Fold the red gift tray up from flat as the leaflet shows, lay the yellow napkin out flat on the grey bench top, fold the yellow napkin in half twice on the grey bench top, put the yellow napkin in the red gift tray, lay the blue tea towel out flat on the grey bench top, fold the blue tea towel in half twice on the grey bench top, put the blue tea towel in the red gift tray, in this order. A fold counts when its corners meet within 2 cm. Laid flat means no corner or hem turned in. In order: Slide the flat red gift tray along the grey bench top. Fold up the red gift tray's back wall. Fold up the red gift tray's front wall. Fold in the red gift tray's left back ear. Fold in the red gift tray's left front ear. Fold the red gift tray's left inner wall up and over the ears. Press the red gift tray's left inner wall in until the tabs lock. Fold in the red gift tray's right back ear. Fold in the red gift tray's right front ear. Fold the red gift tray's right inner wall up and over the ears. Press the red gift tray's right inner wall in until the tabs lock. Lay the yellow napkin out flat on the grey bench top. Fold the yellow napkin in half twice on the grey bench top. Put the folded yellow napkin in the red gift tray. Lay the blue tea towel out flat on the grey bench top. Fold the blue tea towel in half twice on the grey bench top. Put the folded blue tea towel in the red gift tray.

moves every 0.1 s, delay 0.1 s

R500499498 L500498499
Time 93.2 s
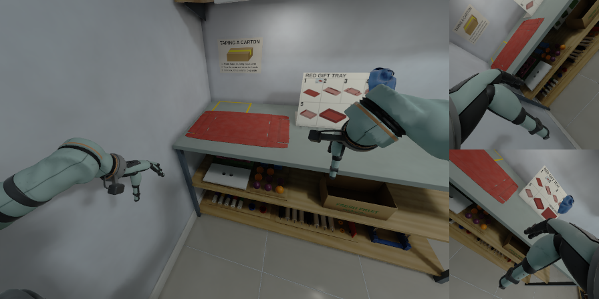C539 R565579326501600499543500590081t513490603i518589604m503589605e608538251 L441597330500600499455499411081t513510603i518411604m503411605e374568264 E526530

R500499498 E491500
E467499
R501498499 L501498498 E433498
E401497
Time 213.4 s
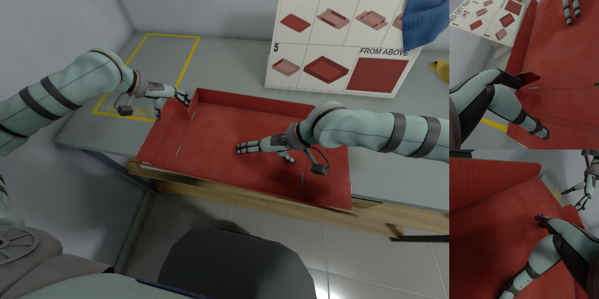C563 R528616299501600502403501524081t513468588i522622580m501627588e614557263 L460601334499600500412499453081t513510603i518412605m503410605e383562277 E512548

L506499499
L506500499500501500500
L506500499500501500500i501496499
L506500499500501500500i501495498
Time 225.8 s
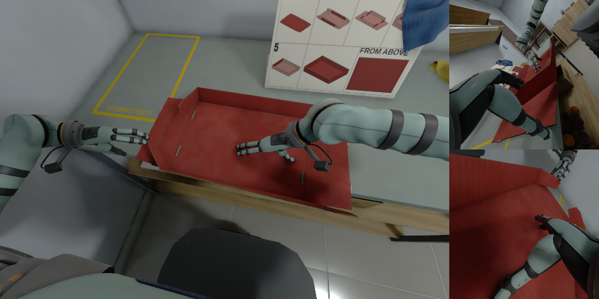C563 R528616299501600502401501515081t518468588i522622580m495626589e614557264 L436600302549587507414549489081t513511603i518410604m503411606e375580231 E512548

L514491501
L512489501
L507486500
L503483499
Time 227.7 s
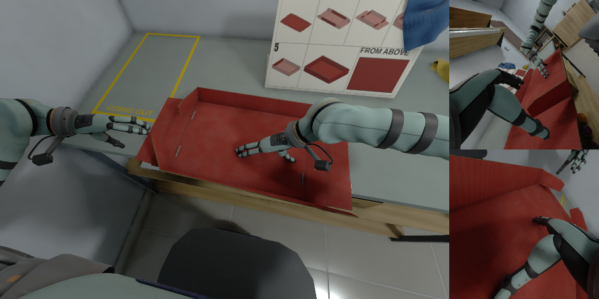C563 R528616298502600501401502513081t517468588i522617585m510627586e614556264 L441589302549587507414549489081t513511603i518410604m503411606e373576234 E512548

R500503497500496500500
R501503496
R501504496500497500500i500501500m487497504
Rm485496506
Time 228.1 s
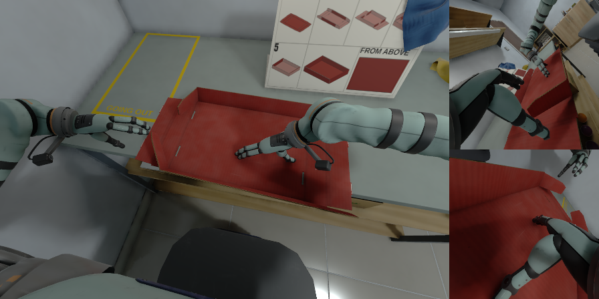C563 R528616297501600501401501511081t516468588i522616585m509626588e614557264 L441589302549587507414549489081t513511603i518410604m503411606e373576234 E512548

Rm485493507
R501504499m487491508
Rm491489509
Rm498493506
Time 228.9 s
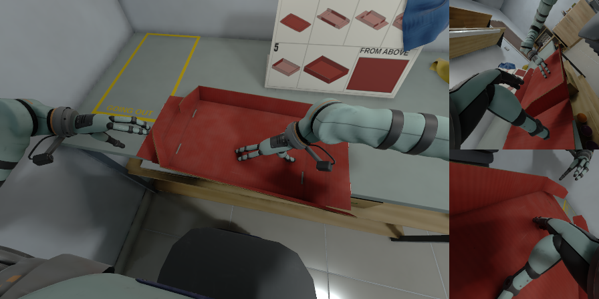C563 R527615297501600502400501508081t514468589i522617585m496625589e614557264 L441589303549587507414549489081t513511603i518410604m503411606e373576234 E512548

R500503495500499499500
R500503494500498499500
R500502493
R499502493499499499500
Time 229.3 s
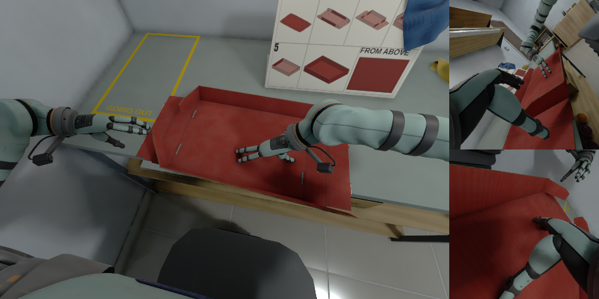C563 R527615295501600502400501507081t512468589i522617585m492625589e614557264 L441589302549587507414549489081t513511603i518410604m503411606e373576234 E512548

R499503493499498499500m515500500
R500503493m515502498
R500502493499498499500m515502498
R500502494m515496502
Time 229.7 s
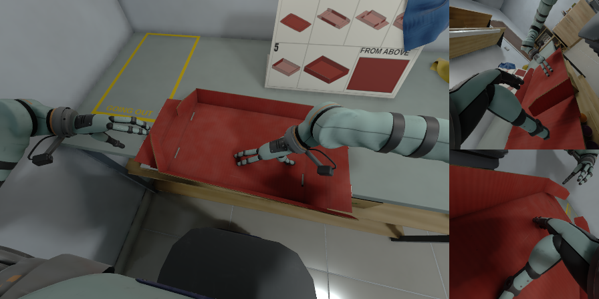C563 R527616293502600502400502505081t512468589i522617585m502627586e614557264 L441589302549587507414549489081t513511603i518410604m503411606e373576234 E512548

Rm514492506
R500501497i501503496m509489509
hold
Ri500499500m487498504
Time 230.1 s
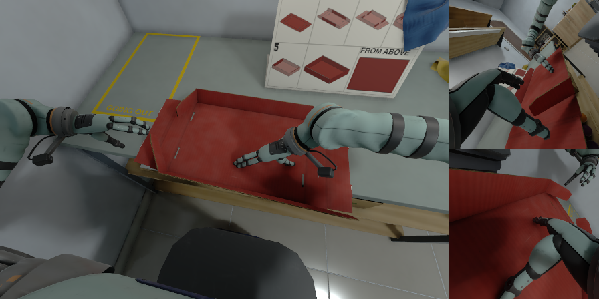C563 R527616292502600501400502504081t511468589i522618585m513626587e614557264 L441589302549587507414549489081t513511603i518410604m503411606e373576234 E512548

R501502497500499500500i499500500m485497505
Rm485494507
Ri500504495m485491507
Ri501503497m487489509
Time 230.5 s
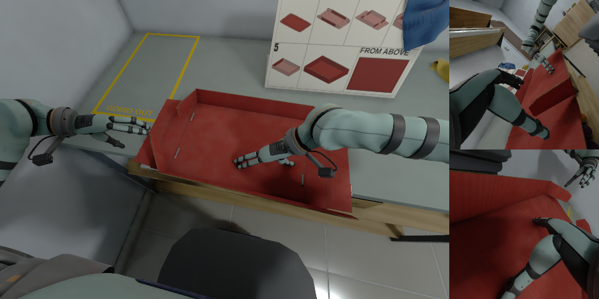C563 R527615292501600502400501502081t511469589i521617586m503627588e614557264 L441589302549587507414549489081t513511603i518410604m503411606e373576234 E512548

R501504500i501501498m490489508
R501506500
hold
R501507501i500499501m512499500
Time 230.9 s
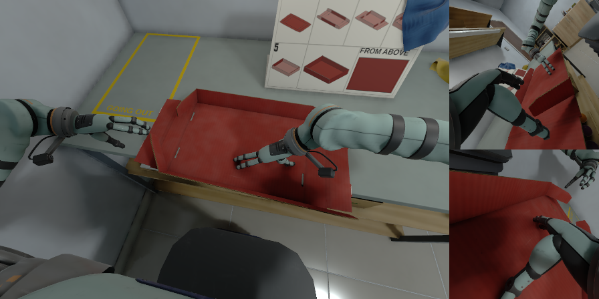C563 R526616292501600502400501502081t511468589i522618585m497625589e614557264 L441590303549587507414549489081t513511603i518410604m503411606e373576234 E512548

Rm515499500
Rm515497501
R501506498m515493504
Ri499500501m510490509
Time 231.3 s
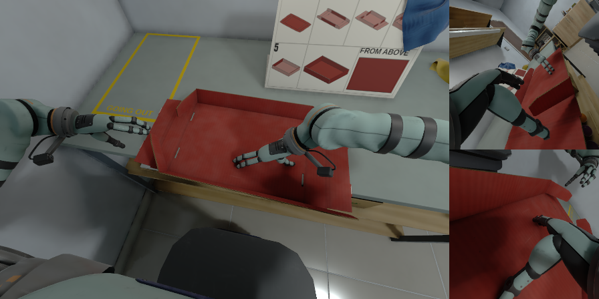C563 R527616292502600502400502503081t513468588i522617585m506628586e614557264 L441590303549587507414549489081t513511603i518410604m503411606e373576234 E512548

Ri498499501m504490510
hold
L500498499
Ri500499500m487495505 L496499499
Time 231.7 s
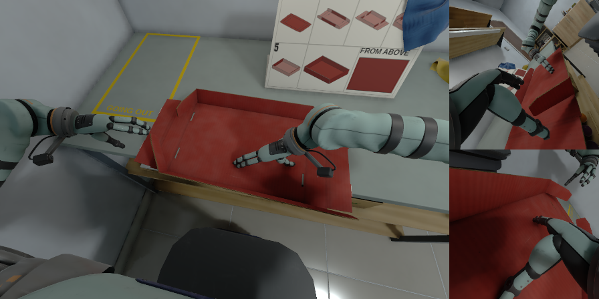C563 R527616292502600502400502504081t512468589i521617585m511627587e614557264 L441590302549587507414549489081t513511603i518410604m503411606e373576234 E512548

Ri501500500m485492507 L491500499
Rm485489510 L484501499500500499500
Ri502498502m486486511 L479503499
Ri501500501m487486511 L480505499
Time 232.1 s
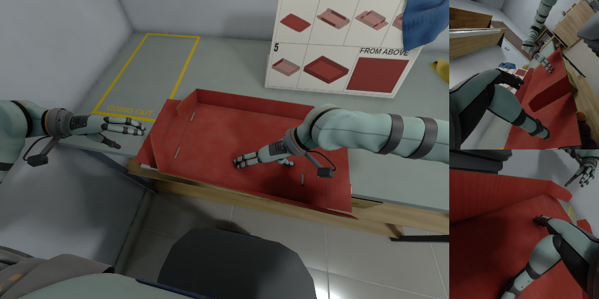C563 R526616292502600502400502502081t511468589i522617585m503627587e614557264 L435590302550587507414550489081t513511603i518410604m503411606e373576232 E512548

Rm489483512 L484508500500500500500
R502507501 L492514500
L498520500500500500500
L501522500
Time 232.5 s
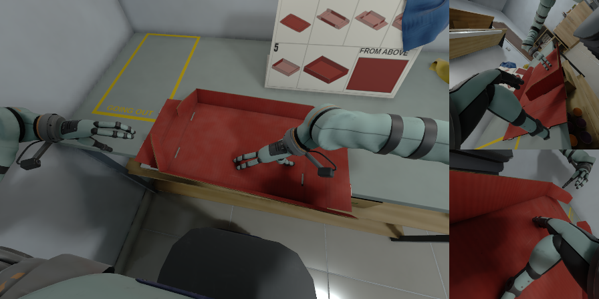C563 R526616292501600502400501501081t511468589i523617586m500626588e614557264 L429595302550586507414551489081t513511603i518410604m503411606e373577230 E512548

L502521499
L505519499
L509517499
L514513499
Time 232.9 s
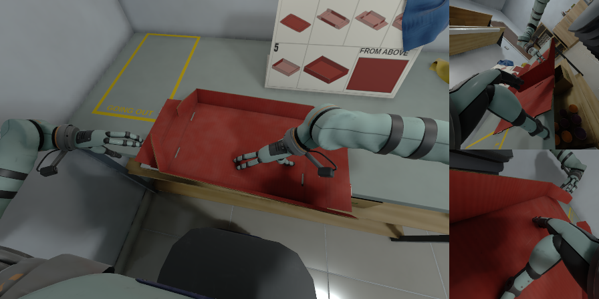C563 R526616292501600502400501501081t511468589i523617586m500626589e614557264 L431606302550586507415551489081t513511603i518410604m503411606e377584229 E512548

L519509498
L522504497
L522501497
L518500497
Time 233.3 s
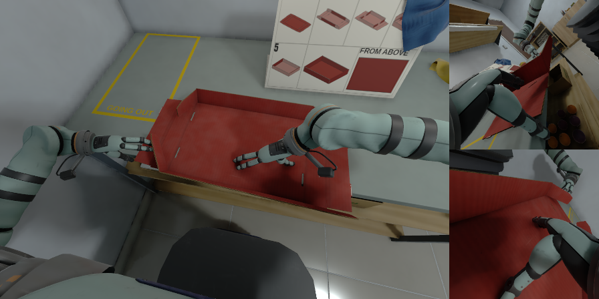C563 R526616292501600502400501501081t511468589i523617586m500626589e614557264 L439609301550586507414551489081t513511603i518410604m503411606e379587230 E512548

L513499498
L509499499t501495502
L506499499t503492503
Lt504489504
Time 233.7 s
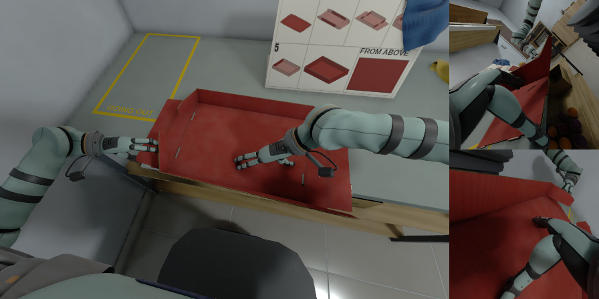C563 R527616292501600502400501501081t511468588i523617586m500625589e614558264 L443610301550587507414550490081t510519600i518410604m503411606e380588230 E512548

Lt505486505
Lt506486505
L503496500t506485505
L502493501t507484505
L502492501t507483506
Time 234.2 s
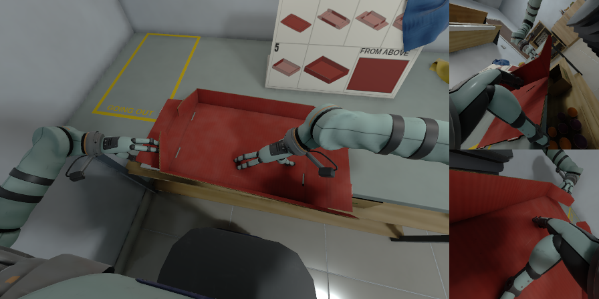C563 R527616292501600502400501501081t511468588i523617586m499625589e615557264 L443609301549587507414550490081t511516601i518410604m503411606e379587230 E512548

L502491501t506483505
L502491501t506483505
L503490500t505482505
L504489500t504483504
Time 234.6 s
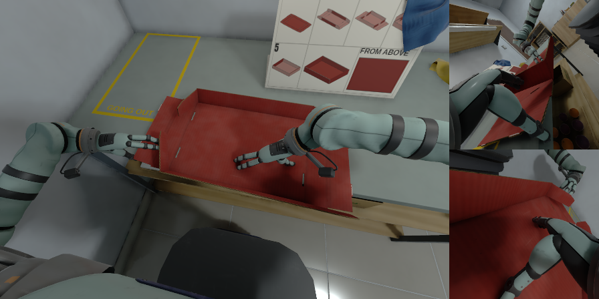C563 R527616292501600502400501501081t511468588i523617586m499625589e615557264 L442606301549587507414550490081t514513603i518410604m503411606e378586231 E512548

L505489500t504483504
L506489500
L506489500t503486503
L507488499t502487503
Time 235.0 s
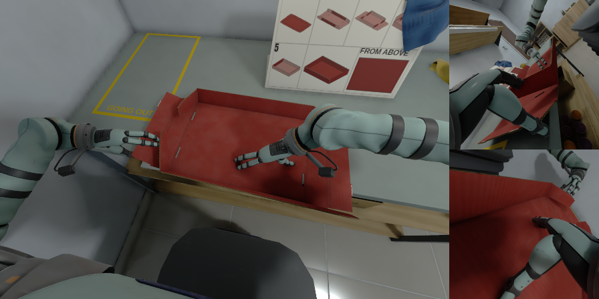C563 R527616292501600502400501501081t511468588i523617586m499625589e614557264 L443601301549587507414550490081t515508604i518410604m503411606e377584232 E512548

L507488500
L509487502t501489502
L511487503t501490502
L511488504t500492501
